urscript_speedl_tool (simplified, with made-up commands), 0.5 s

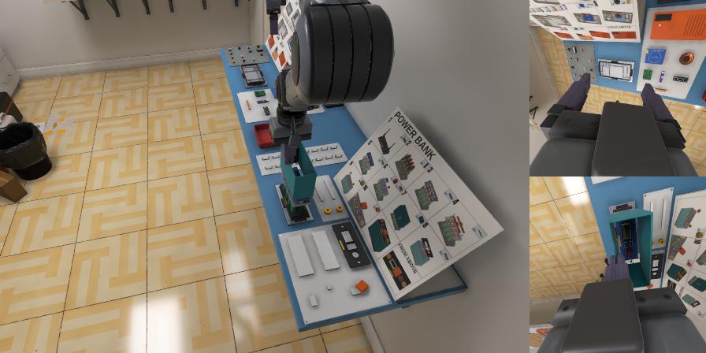R 60 597 626, 0 100 0, 97 0 22, 2. L 30 508 1283, 4 93 36, 4 35 -93, 94. Base. Camera 1622, 0 73 68, 100 0 0

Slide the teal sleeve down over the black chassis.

right: speedl(in_tool([-0.001, -0.002, 0.022, 0.00, 0.00, 0.00]), a=5)
right: rq_move(255)
left: speedl(in_tool([0.000, 0.000, 0.000, 0.00, 0.00, 0.00]), a=5)
left: rq_move(0)
set_base([0.000, 0.000, 0.000])
